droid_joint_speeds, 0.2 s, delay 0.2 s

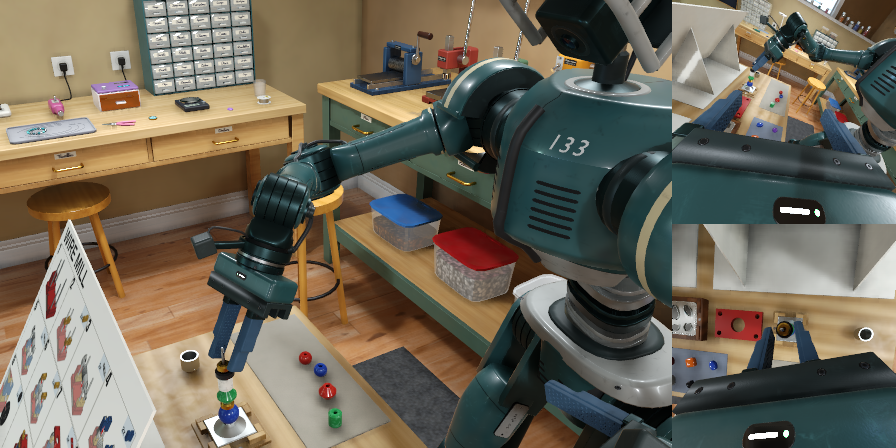R joints 67 22 -67 99 -129 83 40, 530 -13 128, 43 23 -87, 48 -88 0, 29. L joints -7 42 38 112 127 -93 134, 338 314 245, 24 -96 -17, -95 -27 17, 110. Torso joints 431. Base. Camera 597 636 630, -28 -85 -44, -95 31 0

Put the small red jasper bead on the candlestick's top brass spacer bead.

[-0.13, 0.41, 0.05, 0.45, 0.24, -0.13, -0.38, 0.71, 0.01, 0.00, -0.01, -0.01, 0.00, 0.00, 0.00, 0.00, 0.000, 0.000, 0.000, 0.00]
